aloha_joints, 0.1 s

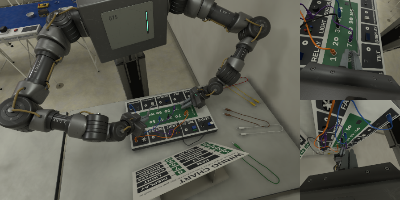R joints 77 34 -97 102 -46 26 42, 423 -64 167, -36 68 -64, -88 -47 0, 2. L joints 66 51 -105 109 -36 11 -145, 374 179 63, -18 -67 -72, -96 27 0, 11. Torso joints 794. Base. Camera 774 -129 831, -55 15 -82, 36 93 -6
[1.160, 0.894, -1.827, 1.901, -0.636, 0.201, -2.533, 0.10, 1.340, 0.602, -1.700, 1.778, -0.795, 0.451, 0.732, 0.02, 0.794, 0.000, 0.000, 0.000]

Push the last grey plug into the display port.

[1.160, 0.894, -1.827, 1.900, -0.636, 0.201, -2.533, 0.24, 1.340, 0.602, -1.701, 1.777, -0.795, 0.451, 0.731, 0.00, 0.794, 0.000, 0.000, 0.000]
